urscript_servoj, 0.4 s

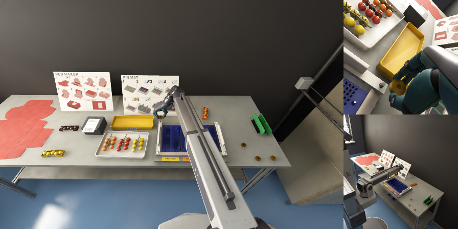R joints -13 85 240 37 -79 -84, 731 270 90, 0 0 -100, -3 100 0, 21, tips 15 28 121, 23 64 123, 5 63 122, -8 29 73, -17 28 66. Torso joints 701. Base. Head 1 46. Camera 35 174 832, 70 2 -72, 3 -100 0
servoj([-0.2219, 1.4863, 0.240, 0.6458, -1.3866, -1.4636])
rq_move(198)
set_thumb([0.015, 0.028, 0.121])
set_index([0.023, 0.064, 0.123])
set_middle([0.005, 0.063, 0.122])
set_ring([-0.008, 0.029, 0.073])
set_little([-0.017, 0.028, 0.066])
set_torso([0.701])
set_base([0.000, 0.000, 0.0000])
set_head([0.0252, 0.8002])

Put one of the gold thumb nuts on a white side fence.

servoj([-0.2276, 1.4801, 0.226, 0.6457, -1.3778, -1.4627])
rq_move(239)
set_thumb([0.018, 0.053, 0.111])
set_index([0.021, 0.051, 0.120])
set_middle([0.005, 0.051, 0.117])
set_ring([-0.008, 0.029, 0.070])
set_little([-0.015, 0.029, 0.068])
set_base([0.000, 0.000, 0.0001])
set_head([0.0268, 0.8001])
